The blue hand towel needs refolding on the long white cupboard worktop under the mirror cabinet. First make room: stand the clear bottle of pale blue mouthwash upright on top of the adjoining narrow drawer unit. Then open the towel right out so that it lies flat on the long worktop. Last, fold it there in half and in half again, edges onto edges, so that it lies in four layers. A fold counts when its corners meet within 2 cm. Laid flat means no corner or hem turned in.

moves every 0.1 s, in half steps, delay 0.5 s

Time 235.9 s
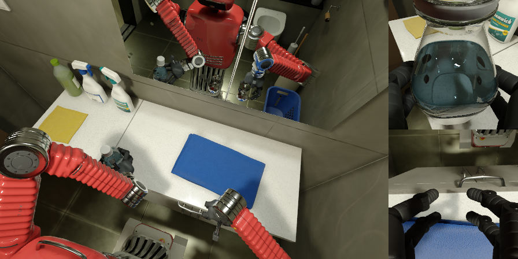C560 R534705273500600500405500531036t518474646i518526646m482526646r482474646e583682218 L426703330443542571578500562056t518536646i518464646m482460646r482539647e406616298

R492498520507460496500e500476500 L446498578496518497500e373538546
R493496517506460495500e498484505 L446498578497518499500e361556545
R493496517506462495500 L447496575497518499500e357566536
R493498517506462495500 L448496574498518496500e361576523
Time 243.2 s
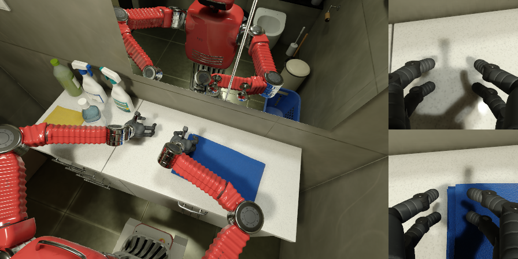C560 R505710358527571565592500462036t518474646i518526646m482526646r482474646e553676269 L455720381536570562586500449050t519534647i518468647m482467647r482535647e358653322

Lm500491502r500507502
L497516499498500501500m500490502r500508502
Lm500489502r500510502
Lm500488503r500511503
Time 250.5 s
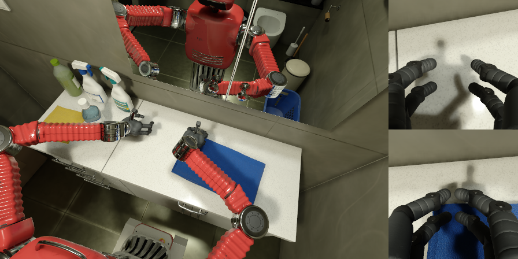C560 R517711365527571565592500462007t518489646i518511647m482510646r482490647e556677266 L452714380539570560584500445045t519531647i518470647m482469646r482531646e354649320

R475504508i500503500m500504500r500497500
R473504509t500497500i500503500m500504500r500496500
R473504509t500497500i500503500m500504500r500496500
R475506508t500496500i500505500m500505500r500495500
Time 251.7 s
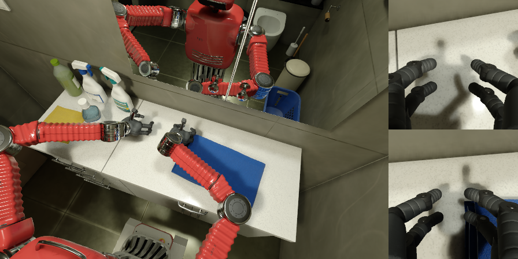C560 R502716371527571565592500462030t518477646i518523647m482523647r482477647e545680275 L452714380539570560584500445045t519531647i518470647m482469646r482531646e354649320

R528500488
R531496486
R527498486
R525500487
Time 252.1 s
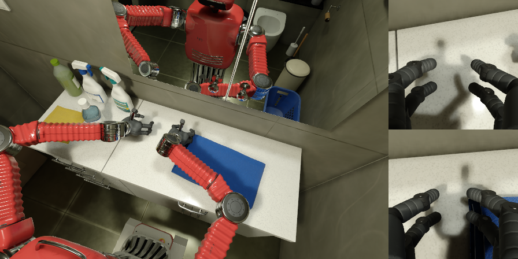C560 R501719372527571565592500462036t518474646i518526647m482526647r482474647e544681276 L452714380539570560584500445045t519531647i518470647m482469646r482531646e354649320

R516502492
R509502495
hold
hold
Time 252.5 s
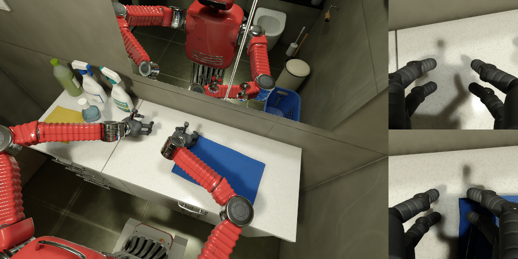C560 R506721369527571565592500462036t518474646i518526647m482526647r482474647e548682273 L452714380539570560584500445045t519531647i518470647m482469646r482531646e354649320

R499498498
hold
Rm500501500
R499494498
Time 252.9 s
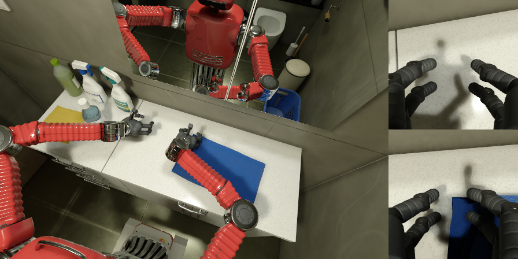C560 R510721368527571565592500462036t518474646i518526647m482526647r482474647e551683271 L452714380539570560584500445045t519531647i518470647m482469646r482531646e354649320

R499488498
R499486498
R499488498
R500490500
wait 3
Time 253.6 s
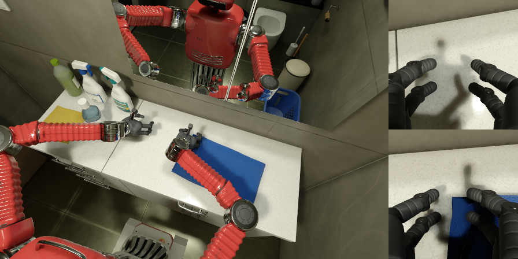C560 R510721368527571565592500462036t518474646i518526647m482526646r482474647e551682271 L452714380539570560584500445045t519531647i518470647m482469646r482531646e354649320

R493496499
R484494504
R475492508
R470490511
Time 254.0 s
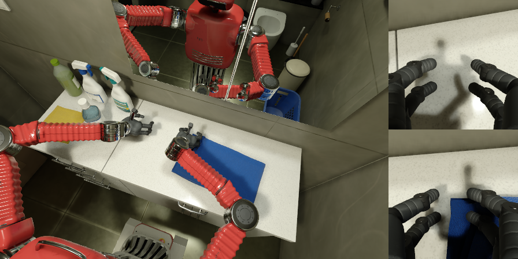C560 R510720368527571565592500462036t518474646i518526647m482526646r482474647e551682271 L452714380539570560584500445045t519531647i518470647m482469646r482531646e354649320

R469486509
R469482509
R473478509
R480480506
R488484502
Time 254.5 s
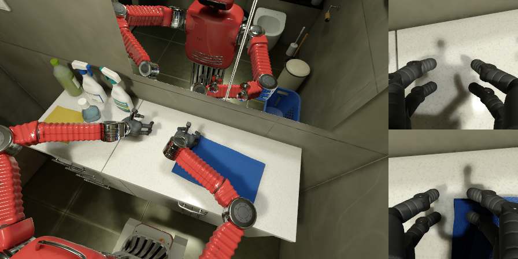C560 R507719369527571565592500462036t518474646i518526647m482526646r482474647e549681272 L452714380539570560584500445045t519531647i518470647m482469646r482531646e354649320

R496492500
hold
hold
hold
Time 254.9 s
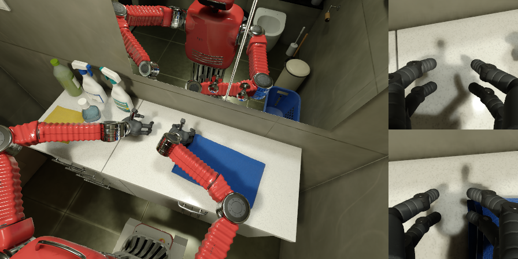C560 R501716372527571565592500462036t518474646i518526647m482526646r482474647e544680276 L452714380539570560584500445045t519531647i518470647m482469646r482531646e354649320

R504502495
R509506495
R516512492
R520514492
R524512490
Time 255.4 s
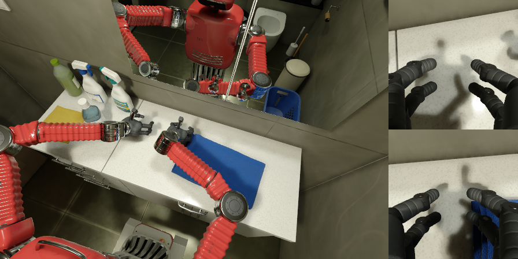C560 R499715372527571565592500462036t518474646i518526647m482526646r482474647e542679277 L452714380539570560584500445045t519531647i518470647m482469646r482531646e354649320

R528506488
R528502485
R530498484
R529496487
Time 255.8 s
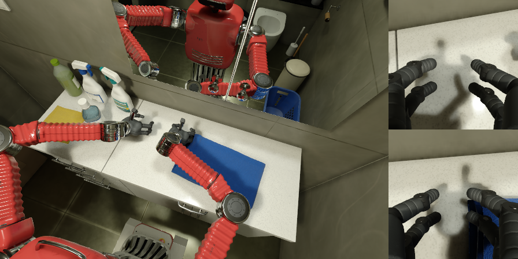C560 R502717371527571565592500462036t518474646i518526647m482526646r482474647e544680276 L452714380539570560584500445045t519531647i518470647m482469646r482531646e354649320

R529496487
R521496489
R516496492
hold
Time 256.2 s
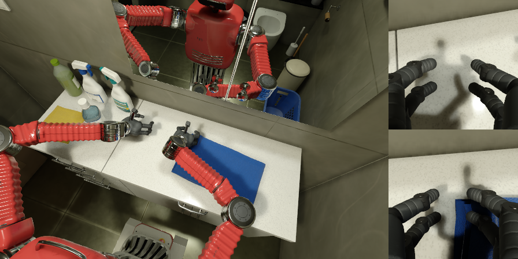C560 R508719369527571565592500462036t518474646i518526647m482526646r482474647e549681273 L452714380539570560584500445045t519531647i518470647m482469646r482531646e354649320

hold
hold
R501490497
R501484497
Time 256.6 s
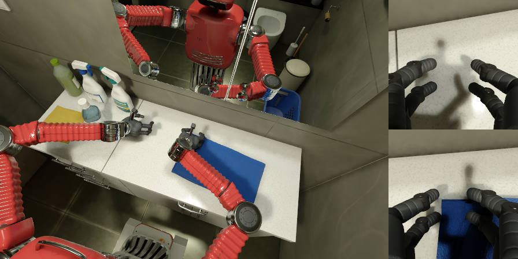C560 R513719367527571565592500462036t518474646i518526647m482526646r482474647e553682269 L452714380539570560584500445045t519531647i518470647m482469646r482531646e354649320

R499482498
R499486498
hold
hold
hold
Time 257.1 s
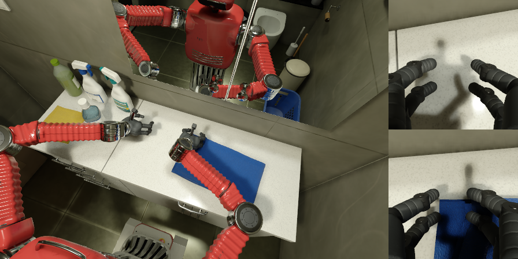C560 R514719367527571565592500462036t518474646i518526647m482526646r482474647e554681268 L452714380539570560584500445045t519531647i518470647m482469646r482531646e354649320

R499496498
R499492498
R501484497
R504476498e502482499
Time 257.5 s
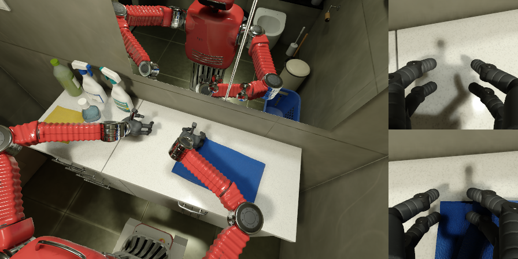C560 R514716366527571565592500462036t518474646i518526647m482526646r482474647e554680268 L452714380539570560584500445045t519531647i518470647m482469646r482531646e354649320

R505470497
R503472496
R501480497
R501486497
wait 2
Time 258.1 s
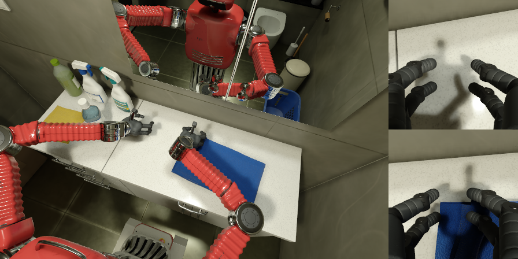C560 R514714366527571565592500462036t518474646i518526647m482526646r482474647e554678268 L452714380539570560584500445045t519531647i518470647m482469646r482531646e354649320

hold
R490498503
R479500507
R468502512
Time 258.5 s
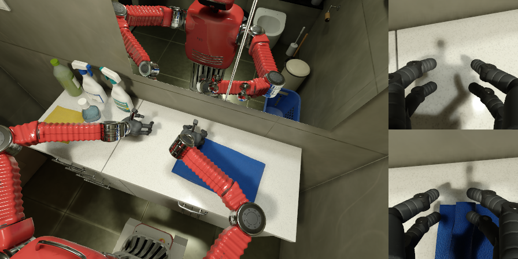C560 R515710366527571565592500462036t518474646i518526647m482526646r482474647e554676268 L452714380539570560584500445045t519531647i518470647m482469646r482531646e354649320

R463504515
R464510512
R471516508
R480524506
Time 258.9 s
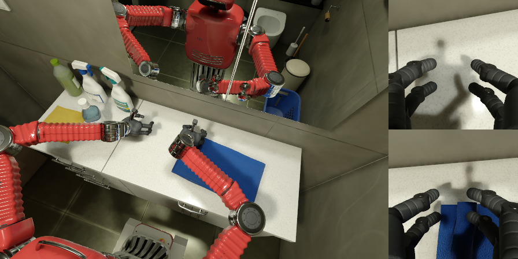C560 R513710367527571565592500462036t518474646i518526647m482526646r482474647e554676268 L452714380539570560584500445045t519531647i518470647m482469646r482531646e354649320

R490528503
R501522497
R510510493
R520496490
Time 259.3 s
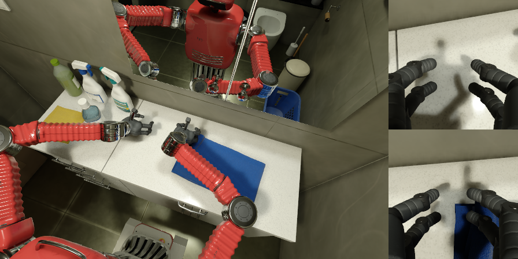C560 R506712370527571565592500461036t518474646i518526647m482526646r482474647e548677273 L452714380539570560584500445045t519531647i518470647m482469646r482531646e354649320

R523490488
R521482489
R520480490
R520478490
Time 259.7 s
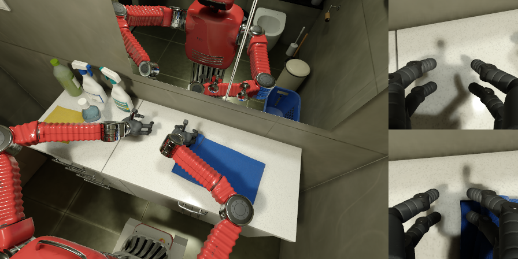C560 R505718370527571565592500462036t518474646i518526647m482526646r482474647e547680274 L452714380539570560584500445045t519531647i518470647m482469646r482531646e354649320

R520480490
R522482491
R524484490
R523486488
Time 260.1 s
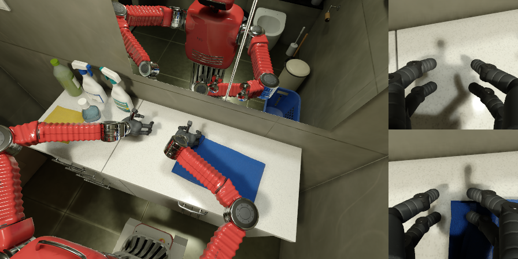C560 R509716368527571565592500462036t518474646i518526647m482526646r482474647e550679271 L452714380539570560584500445045t519531647i518470647m482469646r482531646e354649320

R520488490
R512490494
R507492496
R503494496
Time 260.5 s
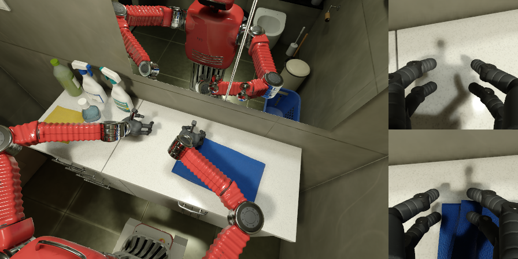C560 R514712367527571565592500462036t518474646i518526647m482526646r482474647e553678269 L452714380539570560584500445045t519531647i518470647m482469646r482531646e354649320

hold
hold
hold
R497504499498500496500
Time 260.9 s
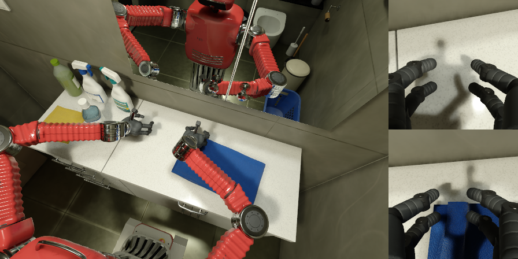C560 R518711365527571565592500462036t518474646i518526647m482526646r482474647e556677266 L452714380539570560584500445045t519531647i518470647m482469646r482531646e354649320

R494512501498500492500t500499500i500501500
R492520502497500490500
R492526502497500490500
R493528499496500493500
R496526497
R501522497500500500500
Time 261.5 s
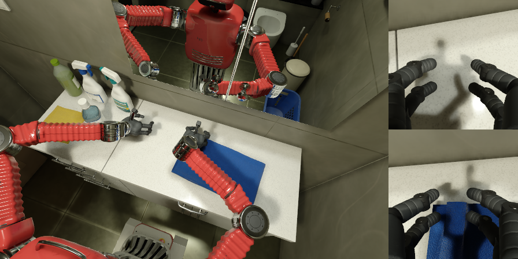C560 R518711365527571565592500462036t518474646i518526647m482526646r482474647e556677266 L452714380539570560584500445045t519531647i518470647m482469646r482531646e354649320

R502516499t500501500i500498500m500499500r500502500
R502506499t500502500i500496499m500497500r500503500
R501500497t500507498i500488497m500490497r500511497
Rt500502500i500497500m500498500r500502500
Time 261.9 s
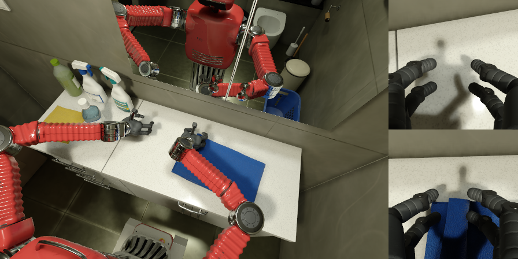C560 R516717365532570563592492462038t518473646i518527647m482526646r482474647e554678269 L452714380539570560584500445045t519531647i518470647m482469646r482531646e354649320

R501498497t500504501i500498501m500497501r500502501
R503498496i500500501m500499501r500500501
Rt500504500i500497500m500497500r500503500
R504496498t500503499i500496499m500497499r500504499
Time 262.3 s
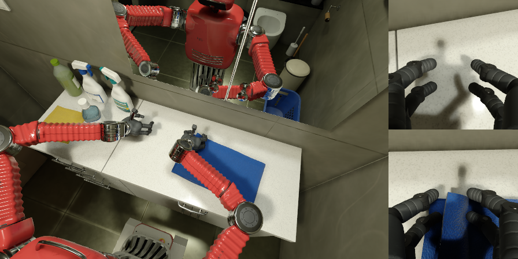C560 R517721365532570563592492462035t518474646i518525647m482525646r482475647e554680268 L452714380539570560584500445045t519531647i518470647m482469646r482531646e354649320

Rt500513495i500482493m500483494r500518493
R503496496t500521491i500471486m500471487r500529486
Rt500523488i500468482m500467482r500532482
R501498497t500517491i500476486m500471484r500528485
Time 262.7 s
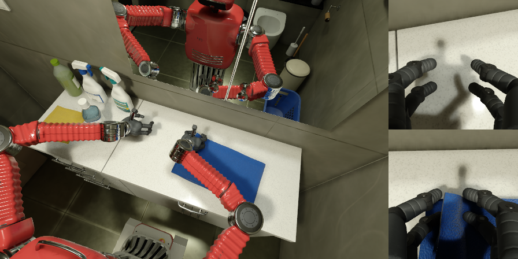C560 R517721365532570563592492462026t518479647i518520647m482520646r482479647e554681268 L452714380539570560584500445045t519531647i518470647m482469646r482531646e354649320

R501498497
Rt500517492
R501496497t500518491i500476486
R502496499i500475486m500471484r500528484
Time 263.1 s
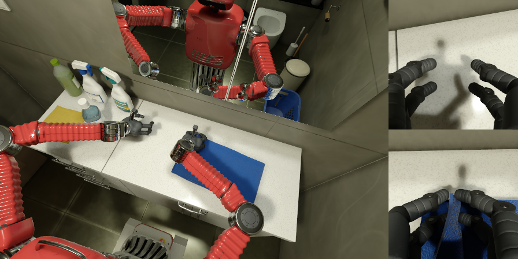C560 R518721365532571563592492462000t518491643i518506642m482511643r482490643e555681268 L452714380539570560584500445045t519531647i518470647m482469646r482531646e354649320

hold
Rt500518490i500474485
R501496497t500519490m500470483
R503492496r500529483
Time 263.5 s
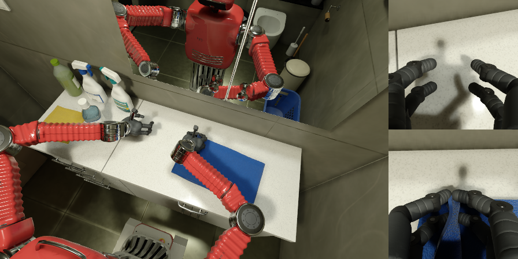C560 R518721365532570563592492462000t519491643i518506642m482510644r482491643e555681267 L452714380539570560584500445045t519531647i518470647m482469646r482531646e354649320

R506484495
R514468493i500474484
R520456490
R521452489
R520458490
R514472493
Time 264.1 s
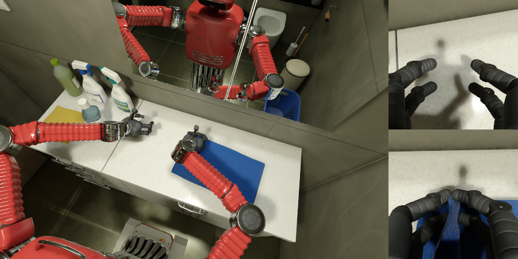C560 R519720364532571563592492462000t519491644i518506643m482510644r482491644e555680267 L452714380539570560584500445045t519531647i518470647m482469646r482531646e354649320

R507484496
hold
hold
hold
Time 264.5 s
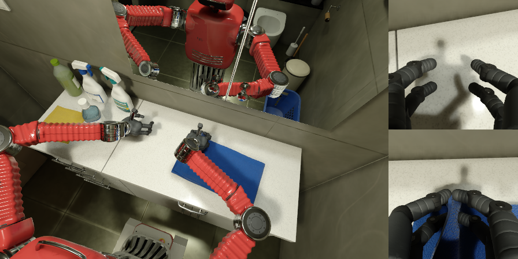C560 R523712363532570563592492462000t519491644i518506643m482510644r482491644e558677265 L452714380539570560584500445045t519531647i518470647m482469646r482531646e354649320

hold
R511488494
R526476489501498502500
R546460481
R563448474502498504500
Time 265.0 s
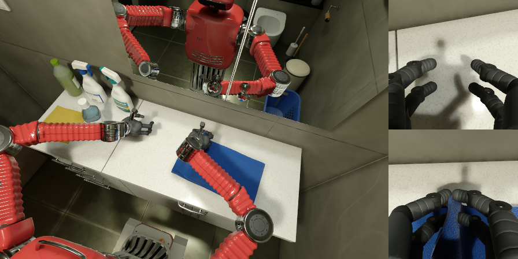C560 R524710362532570563592492462000t519491644i518506643m482510644r482491644e559675263 L452714380539570560584500445045t519531647i518470647m482469646r482531646e354649320

R571438472505498504500
R576436469
R576436469502498504500 L503496496
R576434469503498505500e531476446 L508496494t500499500m500501500
R581434469 L523496488500498500500
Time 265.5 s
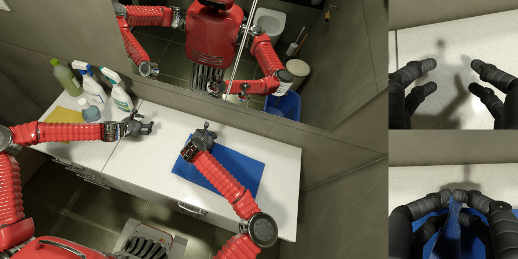C560 R530706360531571564592493463000t519491644i518506643m482510644r482491644e563674259 L452714380539570560584500445045t519531647i518470647m482469646r482531646e354649320

R582438467502498504500 L540494482500496500500i500501500r500499500
R584448467502498504500 L556494478500494500500m500501500
R593456466 L565494473500494500500t500499500m500501500
R595468462 L568494471500492500500t500497499i500504499m500504499r500496499
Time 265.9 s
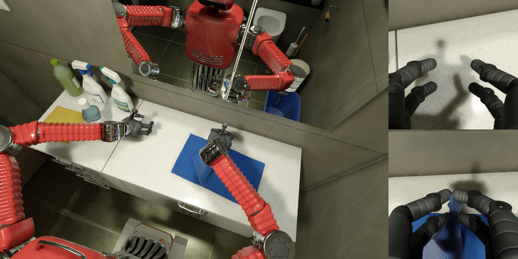C560 R545693354528570566593496464000t518491644i518506643m482510644r482491644e571670248 L452714380539570560584500445045t519531647i518470647m482469646r482531646e354649320

R599474460 L568492471500492500500t500493498i500510498m500509498r500491498e575490506
R605478459 L570492470500492500500t500499500i500501500m500500501r500500501e578488502
R607478458 L573492471502494499500t500497500i500504500m500504500r500496500e577494501
R603480460 L570492470502494499500t500502501i500496501m500498501r500502501e576498499
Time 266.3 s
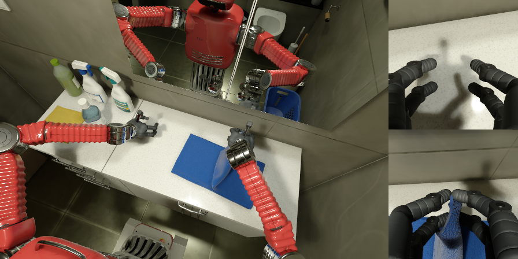C560 R563681348525570567594499465000t518491644i518506643m482510644r482491644e576667236 L460714377537570560585500448044t519530647i518470647m482470646r482530646e361649321

R601486461 L568494471500492500500i500498500e576498494
R603498460 L571492472500492500500
R600514459 L570494470500494500500t500500501i500501500m500501500r500499500
R600524462 L568492471500494500500t500499500i500501500m500501500r500499500
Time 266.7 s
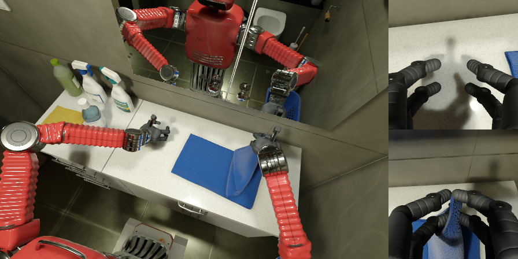C560 R584676340525570567594500465000t518491644i518506643m482510644r482491644e580667226 L474713371534571562588500453033t519525645i518476646m482475645r482525646e377647323

R598530463 L565492473500494500500
R596532464 L555492476502494499500
R586530467 L537494485
R565522473 L519496493
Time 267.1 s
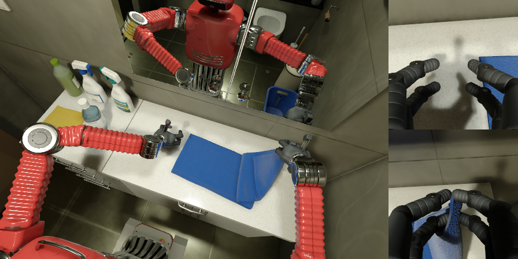C560 R606674332525570567594500465000t518491644i518506643m482510644r482491644e582668219 L490712365530571564590500457037t519526646i518474646m482474646r482526646e393646322

R544514481e501496497 L507496496
R521506489e500494496 L503496496500500500500
R506498495e500500500 L499496498
Re500502500
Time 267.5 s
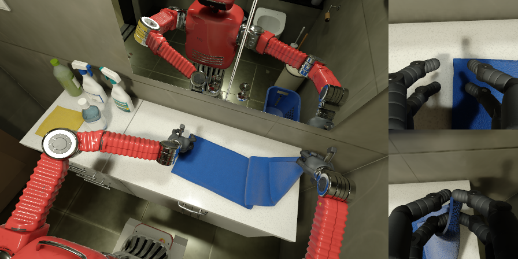C560 R627680324525570567594500465000t518491644i518506643m482510644r482491644e583671215 L503711360527571565592500462035t519526646i518474646m482475646r482525646e408648319

hold
L499498498
hold
hold
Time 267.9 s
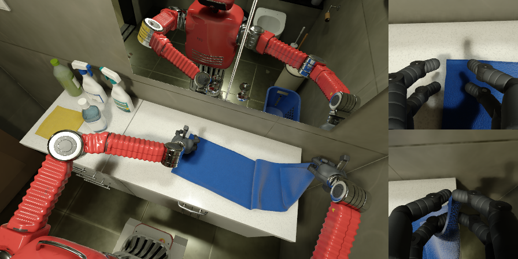C560 R638684320525570567594500465000t518491644i518506643m482510644r482491644e583671214 L506711359527570566592500462035t519525646i518474646m482475646r482525646e411648318

hold
hold
hold
hold
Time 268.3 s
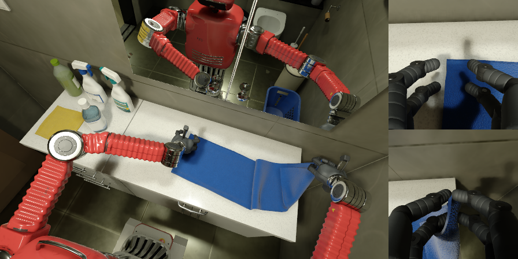C560 R638684320525570567594500465000t518491644i518506643m482510644r482491644e583671214 L506711359527570566593500462035t519525646i518474646m482475646r482525646e411648318

hold
L506504512
L512514528
L520526544
L524530551
L517532536
L507528519
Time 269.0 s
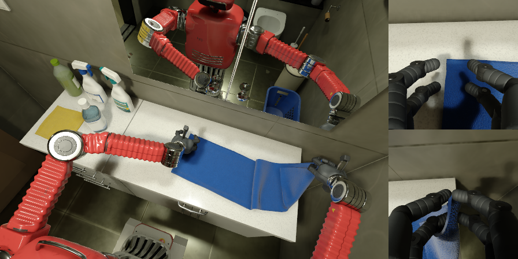C560 R638684320525570567594500465000t518491644i518506643m482510644r482491644e583671214 L506711359527570566593500462035t519525646i518474646m482475646r482525646e411648318

L503522505
L502518499t500499500i500501500m500501500r500499500
L501510497t500498500i500503500m500503500r500497500
Lt500493498i500510497m500510497r500490497
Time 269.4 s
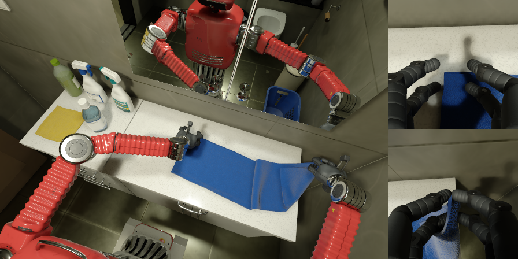C560 R638684320525570567594500465000t518491644i518506643m482510644r482491644e583671214 L511717369527571566593500462035t519525646i518474646m482475646r482525646e415655318

L501500497t500498500i500502500m500502500r500498500
Lt500497501i500503501m500503501r500497501
L502498499t500501501i500498501m500499501r500501501
L504498498t500494498i500509497m500510497r500491497
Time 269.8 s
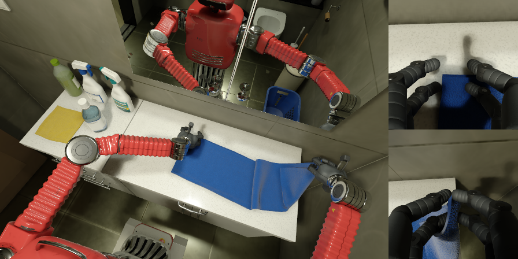C560 R638684320525570567594500465000t518491644i518506643m482510644r482491644e583671214 L511722370527570566593500462034t519525646i518475646m482475646r482525646e417659318

L504498498t500499500i500501500m500501500r500500501
L503498496t500496501i500502501m500503501r500498501
L501496497t500498501i500500502m500501502r500499502
L503498496t500496500i500503501m500503501r500497501
